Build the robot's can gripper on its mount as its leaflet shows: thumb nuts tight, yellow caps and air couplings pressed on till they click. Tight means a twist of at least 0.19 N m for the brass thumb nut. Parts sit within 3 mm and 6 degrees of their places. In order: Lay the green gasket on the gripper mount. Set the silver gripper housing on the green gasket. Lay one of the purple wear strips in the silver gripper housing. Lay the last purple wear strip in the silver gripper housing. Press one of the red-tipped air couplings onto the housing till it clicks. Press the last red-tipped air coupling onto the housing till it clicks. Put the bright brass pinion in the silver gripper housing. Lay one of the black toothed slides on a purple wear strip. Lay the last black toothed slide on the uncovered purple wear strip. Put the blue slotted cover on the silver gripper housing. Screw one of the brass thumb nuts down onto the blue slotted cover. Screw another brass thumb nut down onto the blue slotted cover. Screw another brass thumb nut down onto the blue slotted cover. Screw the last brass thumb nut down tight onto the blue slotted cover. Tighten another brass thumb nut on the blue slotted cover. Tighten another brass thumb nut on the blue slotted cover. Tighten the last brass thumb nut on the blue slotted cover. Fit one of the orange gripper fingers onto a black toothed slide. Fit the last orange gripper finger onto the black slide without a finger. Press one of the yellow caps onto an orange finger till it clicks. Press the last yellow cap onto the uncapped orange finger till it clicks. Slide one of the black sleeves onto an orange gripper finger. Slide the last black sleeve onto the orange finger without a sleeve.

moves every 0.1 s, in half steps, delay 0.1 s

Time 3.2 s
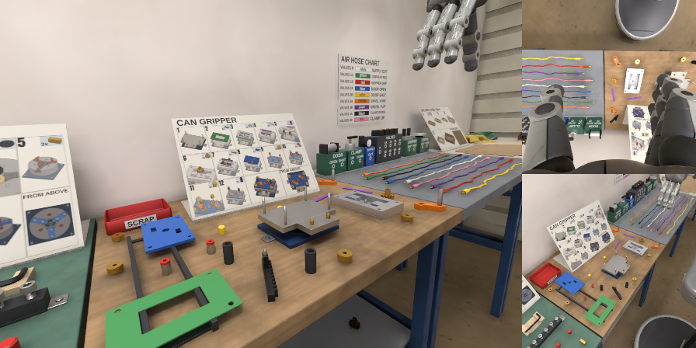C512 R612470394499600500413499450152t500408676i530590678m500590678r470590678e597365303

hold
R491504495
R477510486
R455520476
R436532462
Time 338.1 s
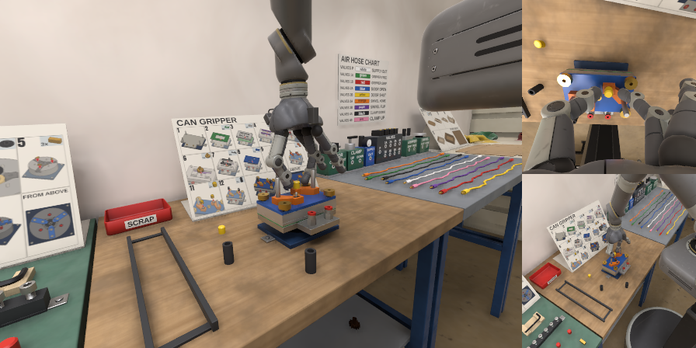C512 R518530380501600500584499554028t500475675i530620661m500526678r470620661e518383319

R460470504500492500500i500502498e493498475
R432490499500488500500
R414512492500486500500r500501499
R407532486500486500500
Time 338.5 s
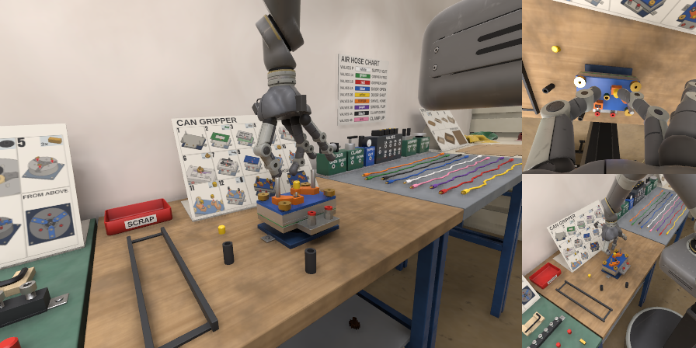C512 R509524380501600500581499558028t500474675i530624658m500525678r470624657e517383314

R405544482500484500500r500501500
R406552479501484502500
R412556477501484502500
R428550479501486502500
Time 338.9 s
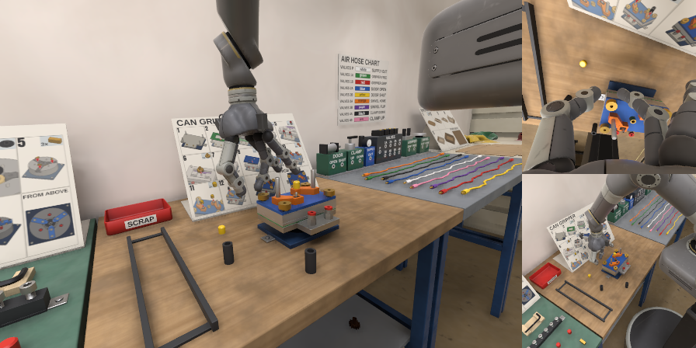C512 R489533376502600500574499567027t500474675i530624657m500525678r470626656e507392312

R445540483501490502500e472540490
R462528488501494502500
R476518491501496502500
R487508495
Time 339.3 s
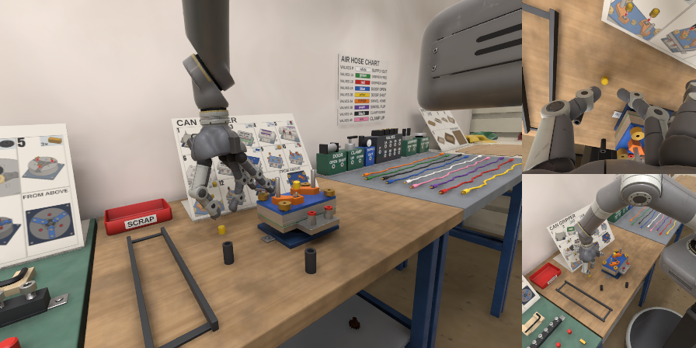C512 R476543372502600500568499573027t500474675i530624657m500525678r470625657e501402310

hold
hold
R503500501
hold
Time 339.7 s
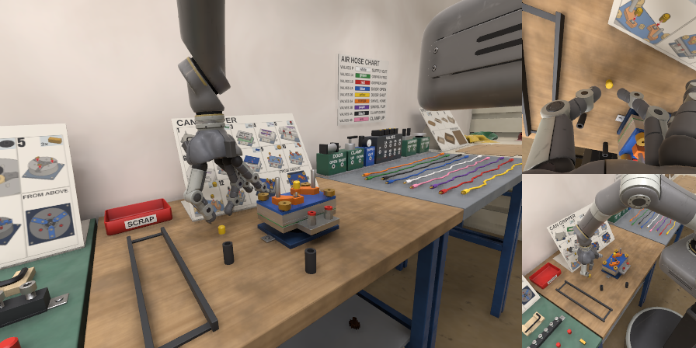C512 R474544372501600501568499574027t500474675i530624657m500525678r470625657e500403309

hold
R500510500
R501522502
R501528502
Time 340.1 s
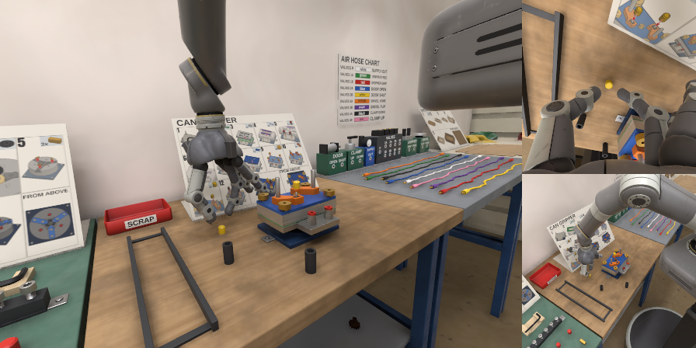C512 R474544372501600501568499574027t500474675i530624657m500525678r470625657e500403310

R500530500
R502524499
R500516500
R500508500
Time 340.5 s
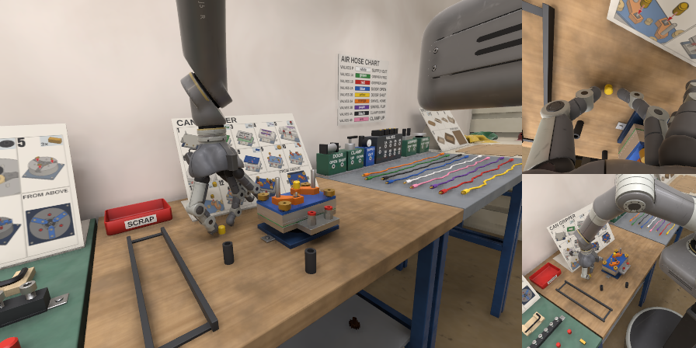C512 R474551372501600500568499574027t500474675i530624657m500525678r470625657e498407312

R500506500
hold
hold
hold
